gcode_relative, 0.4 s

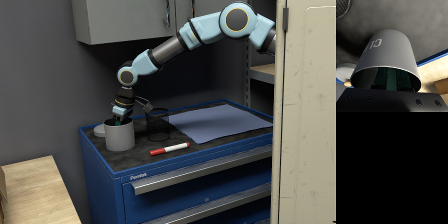R 906 -113 19, 29 0 -96, -1 100 0, 13. Camera 339 890 471, 34 -89 -30, -94 -34 -6

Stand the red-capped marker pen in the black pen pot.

G91 G1 X-0.4 Y-0.6 Z35.0 A-0.6 B1.4 C1.4 S13.0
